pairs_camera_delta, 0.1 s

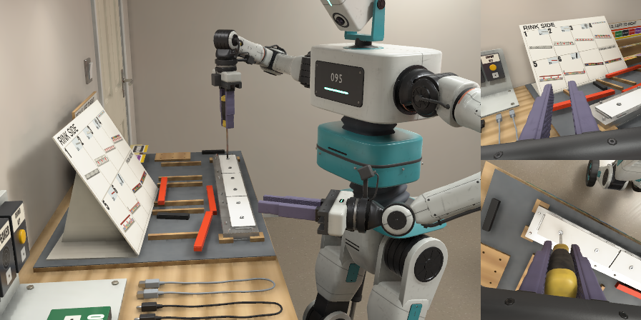R -41 -116 1729, 1 96 28, 40 25 -88, 29. L 54 90 1115, -94 -8 33, 34 -27 90, 24. Base. Camera 531, -1 -96 -28

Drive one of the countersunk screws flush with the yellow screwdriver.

R: rotation rx=+0.1 ry=+8.6 rz=+2.5 grip=-10 | L: position x=+0 y=+0 z=+0 rotation rx=+0.0 ry=+0.0 rz=+0.1 | base forward=+0 left=+0 turn_left=+0.0
